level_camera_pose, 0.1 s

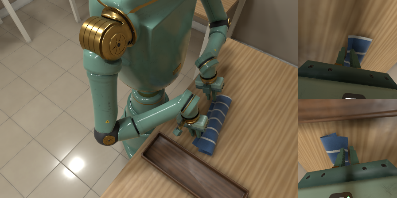R 194 849 375, 30 94 -15, -84 33 43, 16. L 287 849 555, 29 94 -15, 84 -33 -44, 16. Base. Camera 878, 0 84 54, 100 0 0
R549712344530594485416533543016 L572712389529594485584467456016 B500500500

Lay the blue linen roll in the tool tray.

R547712344527595486415530543016 L570712389527595486585470456021
